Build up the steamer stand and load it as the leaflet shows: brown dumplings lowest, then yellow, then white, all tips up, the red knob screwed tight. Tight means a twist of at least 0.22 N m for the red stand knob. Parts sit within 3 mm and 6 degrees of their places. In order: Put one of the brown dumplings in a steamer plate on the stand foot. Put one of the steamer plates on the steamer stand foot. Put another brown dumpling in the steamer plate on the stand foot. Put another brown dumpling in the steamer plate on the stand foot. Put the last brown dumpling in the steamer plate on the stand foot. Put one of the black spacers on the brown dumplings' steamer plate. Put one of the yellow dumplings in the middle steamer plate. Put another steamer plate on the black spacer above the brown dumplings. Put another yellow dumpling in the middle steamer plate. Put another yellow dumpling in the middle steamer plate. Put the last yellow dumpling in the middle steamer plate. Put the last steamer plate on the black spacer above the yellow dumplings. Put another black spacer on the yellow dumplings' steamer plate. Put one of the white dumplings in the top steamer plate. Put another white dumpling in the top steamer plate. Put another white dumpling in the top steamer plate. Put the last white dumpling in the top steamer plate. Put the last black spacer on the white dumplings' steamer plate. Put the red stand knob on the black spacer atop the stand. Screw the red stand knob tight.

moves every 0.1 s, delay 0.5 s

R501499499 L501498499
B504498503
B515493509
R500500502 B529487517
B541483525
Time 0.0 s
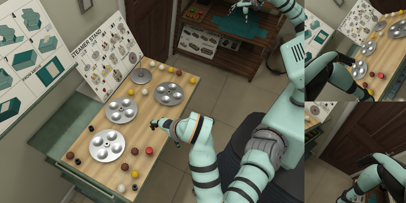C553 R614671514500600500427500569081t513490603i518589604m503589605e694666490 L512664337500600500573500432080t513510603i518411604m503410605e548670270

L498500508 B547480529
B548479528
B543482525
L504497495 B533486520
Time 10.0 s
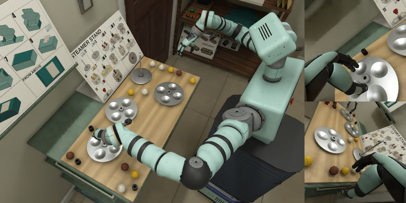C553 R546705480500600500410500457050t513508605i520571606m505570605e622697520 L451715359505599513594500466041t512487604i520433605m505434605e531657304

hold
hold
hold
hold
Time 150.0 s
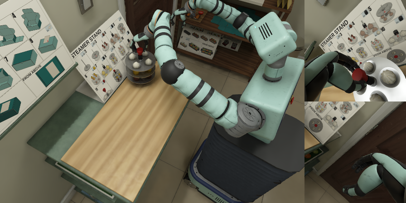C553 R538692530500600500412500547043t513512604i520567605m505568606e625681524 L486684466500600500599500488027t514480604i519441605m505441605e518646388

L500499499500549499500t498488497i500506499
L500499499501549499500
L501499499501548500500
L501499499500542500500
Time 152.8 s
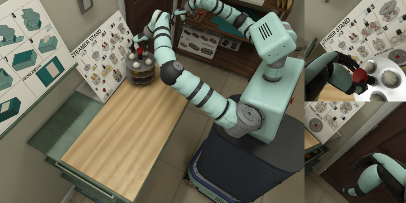C553 R538692530500600500412500547043t513512604i520567605m505568606e625681524 L485685465501600501599499510039t513486604i520435605m506435605e521646393

hold
L500499497500503500500t501487497i500506499m500505499
L500499497500514500500
L500499497500527500500
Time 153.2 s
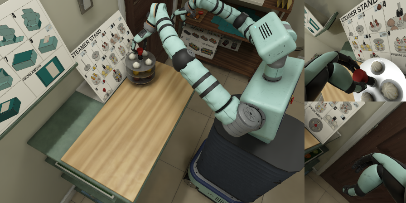C553 R538692531500600500412500547043t513512604i520567605m505568606e625681524 L486684466500600500583500556031t512483605i520439605m506439605e532648408

L500499497500538499500
L500499497501545499500
L500499497501549499500i499505499
L500499498500550500500
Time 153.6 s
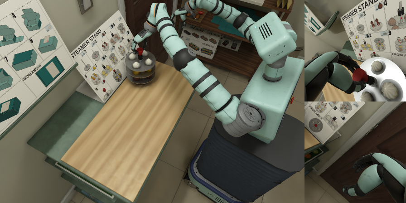C553 R538692530500600500412500547043t513512604i520567605m505568606e625681524 L486684466500600500583500555027t512481604i520441605m506441604e532648408

L501499498500549500500
L501499498501549499500
L500499498501550499500
L501499498501550500500
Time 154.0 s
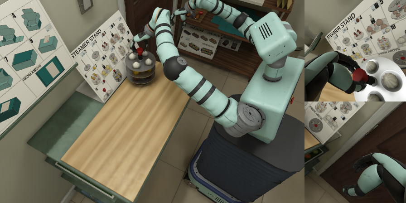C553 R538692530500600500412500547043t513512604i520567605m505568606e625681524 L486684466500600500600500506027t513481604i520441605m506441604e521646392

L501499498501549500500
L501499498500549500500
L501498498500550500500t499490498i499507499
L501499499501548499500
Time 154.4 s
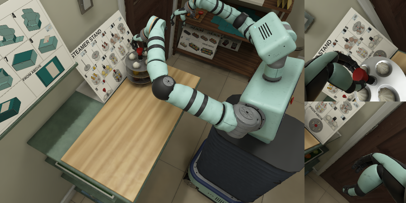C553 R538692530500600500412500547043t513512604i520567605m505568606e625681524 L486684466500600499578499437026t513480604i520440605m505441604e511654377

L501499499501542500500
L501498498500533500500t500493498i499506499m500504499
L502499498500519500500t500497500i500502500m500501500
L503499498500507501500t500501500i500499500m500499500
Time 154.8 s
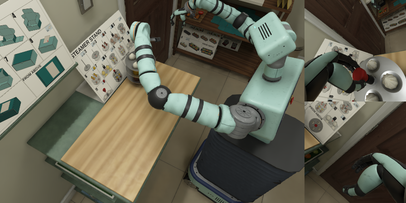C553 R538692530500600500412500547043t513512604i520567605m505568606e625681524 L485684465500600499515499401026t513479604i520439605m505440604e509663376

L502499497t500501500i500498500m500498500
L501500497500498500500t500501500i500497500m500497500
L501499497500486500500t500502500i500497500m500497500
L502499497500473500500t500502500i500497500m500497500
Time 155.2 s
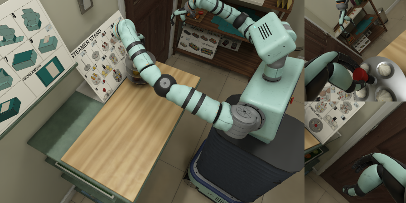C553 R538692530500600500412500547043t513512604i520567605m505568606e625681524 L485684466501600500453500412026t513479604i520439605m505440604e516663393

L502500496500462500500t500502500i500499500m500499500
L502499497500455500500t500503500
L502498498501452500500t500503500m500500501e493489473
L502498499501451500500t500503500
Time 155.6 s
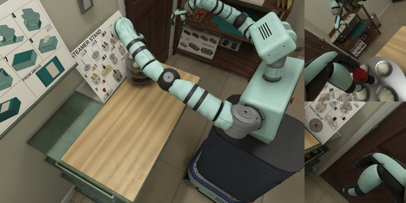C553 R538692530500600500412500547043t513512604i520567605m505568606e625681524 L485684466501600500449500414030t513481604i520437605m505438605e518661396

L502498500501451500500m500499500
L501498500501452500500
L501499499501452500500
L502498499500451500500
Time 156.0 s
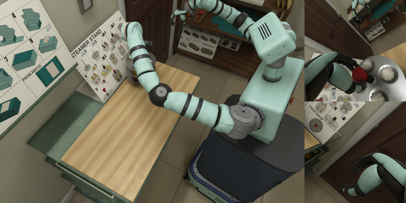C553 R538692530500600500412500547043t513512604i520567605m505568606e626681524 L485685465500600499500499400035t513483604i520435605m505436605e509665379

L501498499500451500500i500499500
L501498500500451500500
L501498500499451500500
L502498499499452501500t500497500i500503500m500502500
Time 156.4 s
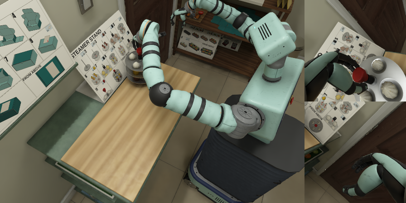C553 R538692530500600500412500547043t513512604i520567605m505568606e625681524 L485685465501600500574499433038t513486604i520435605m505435605e511653377

L502498499499458501500t500492500i500509500m500508500
L502498499500467500500t500494500i500507500m500506500
L502498498500482500500t500496500i499501500m500501500
Lt502492498i499500499m500499499
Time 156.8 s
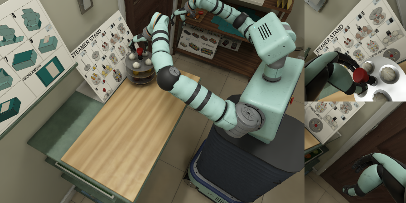C553 R538692530500600500412500547043t513512604i520567605m505568606e625681524 L485685465501600501600499492038t513486604i520435605m505435605e518647388

L501499497500499500500t502488498i499502499m500502499
hold
Lt502487497i500505499m500505499
L500499497500503500500t501487497i500506499m500505499
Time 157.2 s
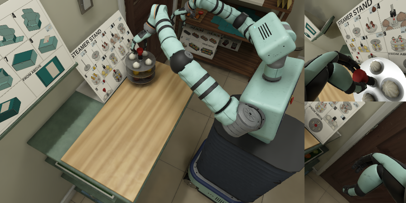C553 R538692530500600500412500547043t513512604i520567605m505568606e625681524 L485684466500600501585499552030t512483604i520441605m505440605e531647406

L500499497499514500500t501487497i499507499
L500499497499526500500i499506499
L500500496500538500500
L500499497501546499500t501486497
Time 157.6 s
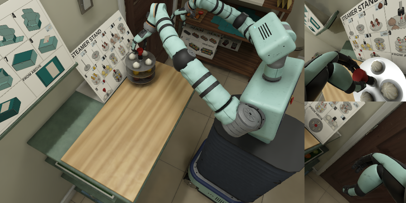C553 R538692530500600500412500547043t513512604i520567605m505568606e625681524 L486684466500600501582500557028t512481604i520440605m505440604e532648408

L500499497501549499500
L500499497500549500500e476516461
L500499498500549500500
L500499498501549499500
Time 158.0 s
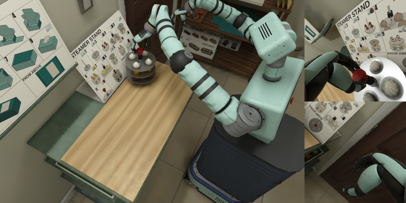C553 R538692530500600500412500547043t513512604i520567605m505568606e625681524 L486684466499600499592501539027t512481604i520441605m505441604e528646402

L500499497501550499500
L500499498500550500500t499488497i499508499
L500499498500549500500
L501499498501549500500
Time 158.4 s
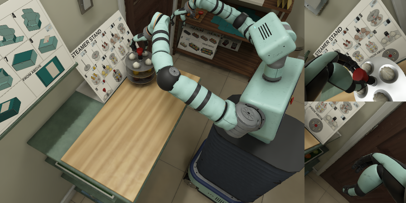C553 R538692530500600500412500547043t513512604i520567605m505568606e625681524 L486684466499600499595500469026t514480604i520441605m505441604e515649383

L500499498501550500500
L500499498501548499500
L501499498500541499500
L501499498500533500500t499492498i500507498m500505499
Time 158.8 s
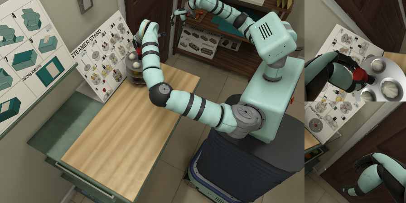C553 R538692530500600500412500547043t513512604i520567605m505568606e626681524 L486684465500600499549499413026t514479604i520440605m505441605e509658374

L502499498500520501500t500497500i500502500m500502500
L502500497500507501500t500501500i500499500m500499500
Lt500501500i499498500m500498500
L501500497500498500500t500501500i500498500m500498500
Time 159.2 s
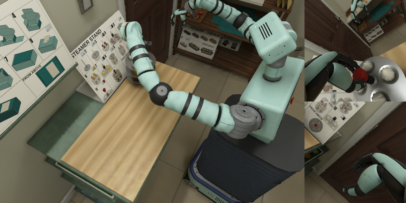C553 R538692530500600500412500547043t513512604i520567605m505568606e626681524 L485684466500600500478500402026t513479604i520439606m505440605e511665383

L501500497500487500500t500502500i500498500m500498500
L502499497500473500500t500505500i500496500m500496500
L502498497500462500500t500505500
L502498497501455500500i500499499m500498500e487496464
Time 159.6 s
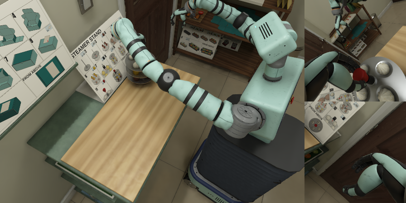C553 R538692530500600500412500547043t513512604i520567605m505568606e626681524 L485684466500600501448501415028t513480605i520439606m505440605e517661395

L503498498501452500500
L502498499501451500500
L502498500501451500500
L502499500501451500500
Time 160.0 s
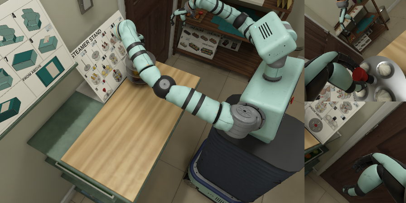C553 R538693530500600500412500547043t513512604i520567605m505568606e626681524 L485685466500600500467500406033t513482604i520436606m505437605e512665386

L501498500501451500500
L501498499500451500500
L501498499500452500500
L501498499500452501500
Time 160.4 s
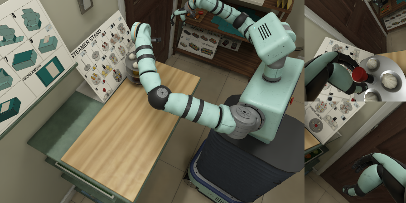C553 R538692530500600500412500547043t513512604i520567605m505568606e625681524 L485685465500600499537499407038t513486604i520435605m505435605e509660374

L502498499499451501500
L502498499499452500500t500497500i500502500m500503500
L502498500499458500500t500491500i500508500m500508500
L502498499499467500500t500494500i500507500m500507500
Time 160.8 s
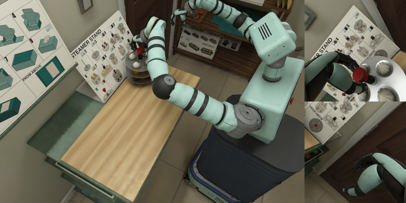C553 R538692530500600500412500547043t513512604i520567605m505568606e625681524 L485685465501600500590500456038t513486604i520435605m505435605e514650380

L502498498500481501500i499500500m500500499
Lt501492498i500499500m500499499
Lt502488497i499502499m500501498
Li500503499m500502499
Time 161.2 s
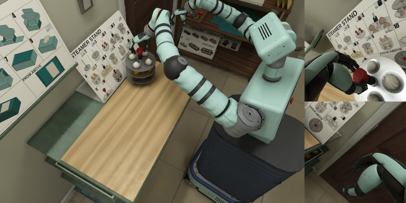C553 R538692530500600500412500547043t513512604i520567605m505568606e625681524 L485685465500600500596500528038t513486604i520435605m505435605e525645397

Lt502486497i500505499m500505499
hold
L500499497500500499500
L500499497500502499500
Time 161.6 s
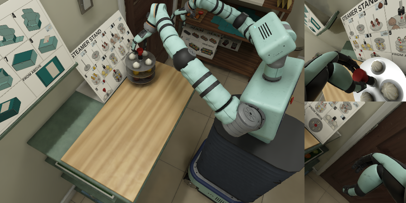C553 R538692531500600500412500547043t513512604i520567605m505568606e625681524 L486684466499600500582501557030t512482605i520439605m505439604e532648408

L500499497500514499500
L500499497501527499500
L499499497501538499500
L499499497500545499500
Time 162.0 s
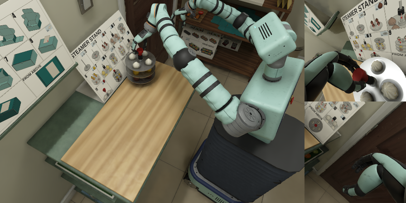C553 R538692530500600500412500547043t513512604i520567605m505568606e625681524 L486684466499600500583501556027t512480604i520440605m505441604e532648408

L500499498500549500500
L500499498501550500500e476515462
L500499498501550499500
L501499498500550499500
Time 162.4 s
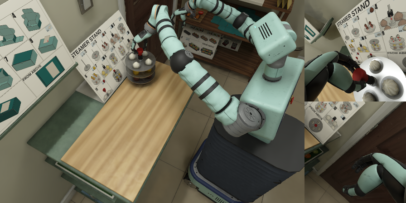C553 R538692530500600500412500547043t513512604i520567605m505568606e625681524 L486685466500600500592500539027t513480604i520440605m505441604e527645401

L501499498500550500500t499488497i499506499
L500499499501549500500
L501499499501549499500
L501499498501549499500
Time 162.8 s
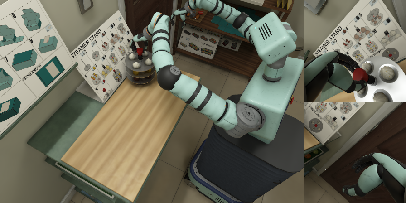C553 R538692530500600500412500547043t513512604i520567605m505568606e625681524 L486685465500600499595500470027t514480604i520440605m505441604e516648383

L501499498501549500500
L501499498501548500500
L501499498500543500500
L502498499500533500500t500493498i499506499
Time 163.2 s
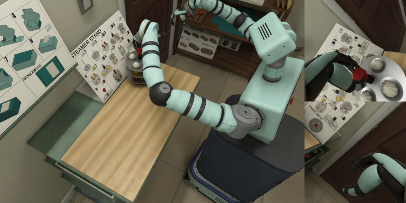C553 R538692530500600500412500547043t513512604i520567605m505568606e625681524 L485685465500600499550499413026t513479604i520439605m505440604e510658374

L502499498500519500500t500498500i500502500m500502500
L503499497500507501500t500501500i500499500m500499500
Li500498500m500498500
L501499497500498500500t500501500i500497500m500498500
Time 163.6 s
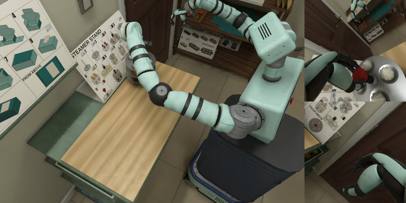C553 R538692530500600500412500547043t513512604i520567605m505568606e625681524 L485685465500600500479500402026t513478604i520439605m505440604e511664382

L501499498500487500500t500502500i500497500m500498500
L502499498500473500500t500503500i500497500m500497500
L502499497500462500500i500499500m500498500
L501498497500454500500t500504500m500499500e489495464
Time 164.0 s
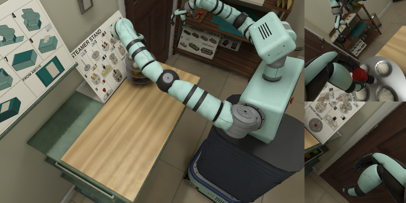C553 R538692530500600500412500547043t513512604i520567605m505568606e625681524 L485684466500600500448500414028t512480604i520439605m505439605e517662394

L502498498501451500500
L502498499501451500500
L502498500501452500500t501502500
L502498501501452500500
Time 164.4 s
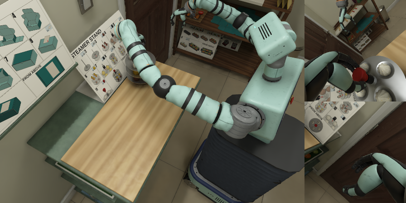C553 R538692530500600500412500547043t513512604i520567605m505568606e625681524 L485685466500600499467499406033t512482604i520435605m505436605e512664386

L501499500501451500500
L501499499500451500500
L501498499500452501500
L501497499499451501500
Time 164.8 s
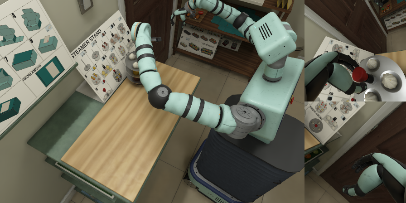C553 R538692530500600500412500547043t513512604i520567605m505568606e626681524 L485685465500600499537499407037t512485604i520435605m505435605e509659374

L502498499499451500500
L502498499500452500500t500497500i500502500m500502500
L502498499500458501500t500492500i500508500m500507500
L502498499499467501500t500494501i500507501m500506501
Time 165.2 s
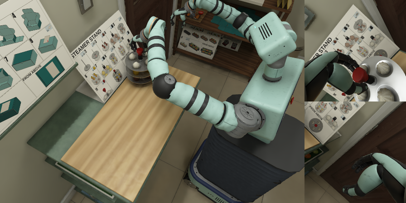C553 R538692530500600500412500547043t513512604i520567605m505568606e625681524 L485685465501600500590499456038t513486604i520435605m505435605e514649380

L502498498499482500500t500496500i500501500m500499500
L501499497500494500500t501492498i499500499m500499499
L501500497500499500500t502488497i499502498m500502498
Lm500503499
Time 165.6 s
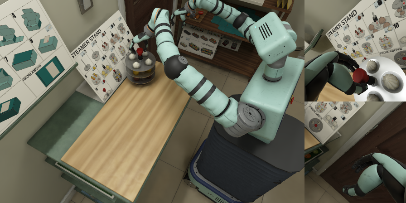C553 R538692530500600500412500547043t513512604i520567605m505568606e625681524 L485685465501600501596499529038t513486604i520435605m505436605e525645398

L500499497t502487497i500505499m500505499
hold
L500499497500503500500i500505500
L500499497500514500500
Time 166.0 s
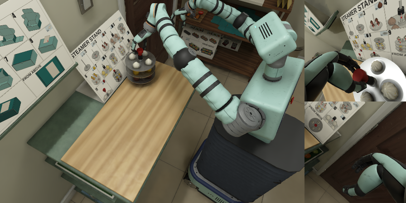C553 R538692531500600500412500547043t513512604i520567605m505568606e625681524 L486684466500600500582500557030t512482605i520440605m505439605e533648409

L500499497501526500500t501487497
L500499497501538500500i499505499
L500499497500546499500e471500458
L500499497500549499500
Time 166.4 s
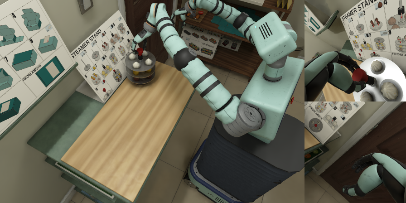C553 R538692530500600500412500547043t513512604i520567605m505568606e625681524 L486685466500600500582500557027t512481604i520441604m505441604e533648409

L500499498501550500500
L500499498501550500500
L500499498500549499500
L500499498500549499500
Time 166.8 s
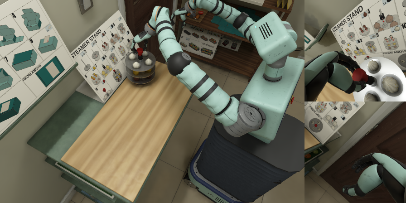C553 R538692530500600500412500547043t513512604i520567605m505568606e625681524 L486685466500600500597500524027t513481604i520441605m505441604e524644397

L501499498501550500500
L501499498501550500500
L500499498501549500500t499489497i499507498m500505499
L501498499501549500500
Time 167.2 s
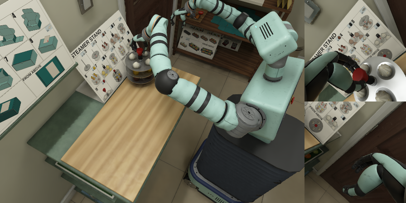C553 R538692530500600500412500547043t513512604i520567605m505568606e626681524 L486685466500600500588500453027t513480604i520440605m505441604e514649380

L501498499500548500500
L501499499500542500500
L501499498500533500500t499493498i500506499m500504499
L502498498500519500500t500497500i500502500m500501500
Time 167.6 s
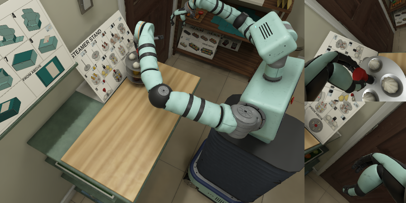C553 R538692530500600500412500547043t513512604i520567605m505568606e626681524 L485685465500600499533499406027t513479604i520439605m505440604e509660374

L503499497500507500500t500501500i500499500m500499500
L502499496t500501500i500498500m500498500
L501499497500498500500t500501500i500498500m500498500
L501499497500487501500t500502500i500498500m500498500
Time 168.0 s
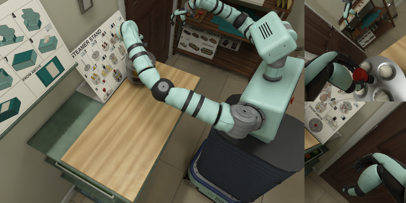C553 R538692530500600500412500547043t513512604i520567605m505568606e626681524 L485685466500600500464500407026t513479604i520439605m505440604e513664387

L502499497500473501500t500503500i500498500m500498500
L502499497500462500500t500504500i500499500e482512461
L501498497501455499500m500498500
L501498498501452500500t500503500
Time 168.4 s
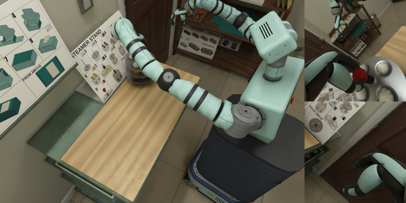C553 R538692530500600500412500547043t513512604i520567605m505568606e626681524 L485685466501600500448500415029t513480604i520437605m505439605e517661395

L502498499501451500500
L503498500501451500500
L502498500501452500500
L501499500500452500500
